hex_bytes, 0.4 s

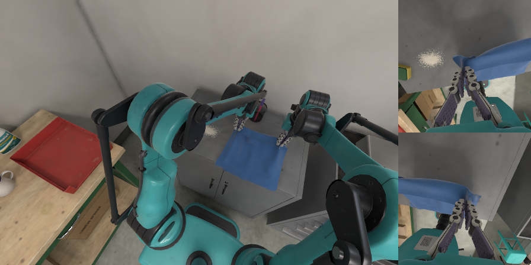R 364 654 371, 0 100 0, 90 0 -43, 3. L 184 653 455, 0 100 -1, 90 0 -43, 3. Camera 816, 0 84 54, 100 0 0

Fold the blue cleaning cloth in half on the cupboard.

A017FE9CD800800800F72A007FE9C9800800800F30
